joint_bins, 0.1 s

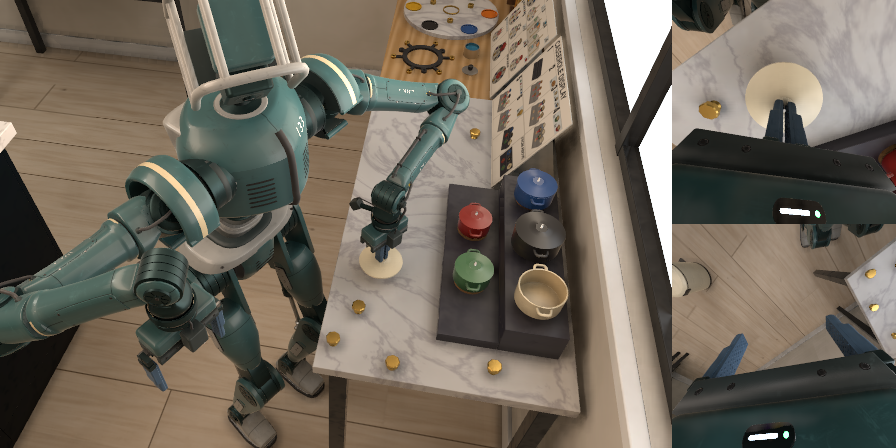R joints 43 93 -10 126 -67 115 -140, 275 -381 380, 0 0 -100, 0 100 0, 110. L joints 66 56 -104 136 56 -78 74, 261 186 66, -1 0 -100, 20 98 0, 5. Torso joints 457. Base. Camera 737 -598 1216, -41 52 -75, 78 63 1

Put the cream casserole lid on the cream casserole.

123 126 136 127 128 131 129 255 133 128 132 125 136 126 127 0 126 128 128 128
